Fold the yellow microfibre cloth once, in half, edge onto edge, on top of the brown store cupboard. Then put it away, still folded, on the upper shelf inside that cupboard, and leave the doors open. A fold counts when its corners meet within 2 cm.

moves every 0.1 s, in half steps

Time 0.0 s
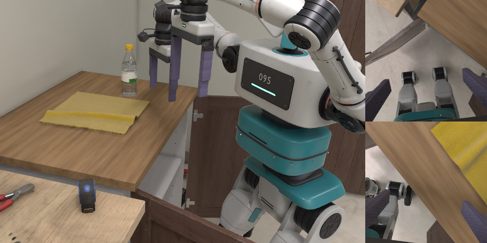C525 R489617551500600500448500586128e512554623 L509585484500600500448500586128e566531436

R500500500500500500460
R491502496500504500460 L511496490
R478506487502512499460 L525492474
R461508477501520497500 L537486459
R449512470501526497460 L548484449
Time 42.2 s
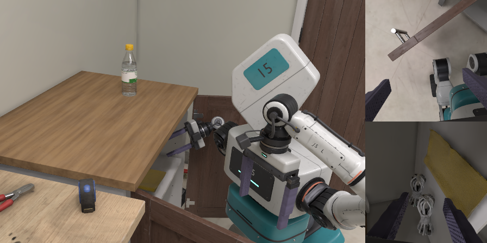C525 R494707616412536470540591490062e586728586 L559644435500600500448500586128e616612401

R558490504501496506500
R532496502500498504500
hold
R500500500
hold
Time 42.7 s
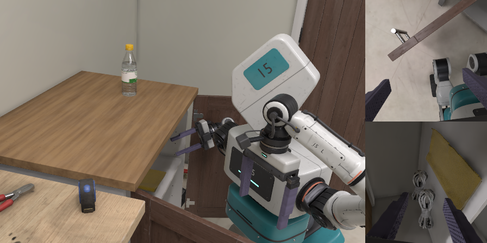C525 R502705616411532469537592491062e589727582 L559644435500600500448500586128e616612401

hold
hold
hold
hold
hold
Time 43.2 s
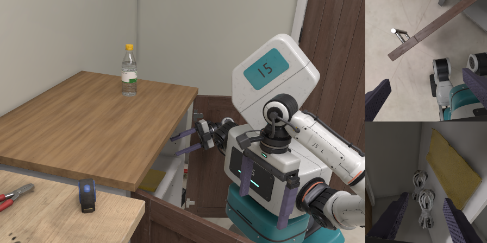C525 R502705616411533469537592490062e589727582 L559644435500600500448500586128e616612401

hold
hold
hold
hold
hold
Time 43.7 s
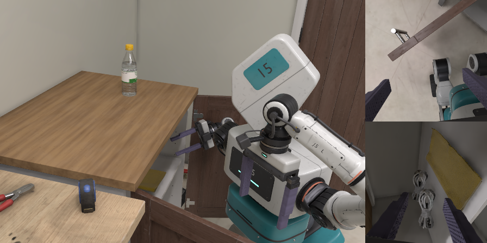C525 R502705616411533469537592490062e589727582 L559644435500600500448500586128e616612401

done
